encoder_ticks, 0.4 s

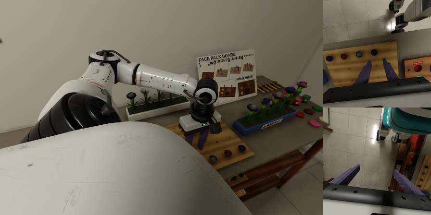R joints 99 42 -62 119 -65 115 -95, 331 -169 373, 0 0 -100, 0 100 0, 128. L joints 37 80 -50 119 -103 83 -53, 350 379 103, 0 0 -100, -100 0 0, 43. Torso joints 402. Base. Head 69 39. Camera 101 80 603, 28 72 -63, 93 -36 0
3179,2523,1341,3403,1304,3359,963,128,2473,2959,1480,3407,880,2998,1447,43,402,0,0,2048,2831,2491

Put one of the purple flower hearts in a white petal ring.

3179,2524,1341,3403,1304,3359,963,128,2487,2880,1414,3380,810,2983,1490,43,402,0,0,2048,2831,2491
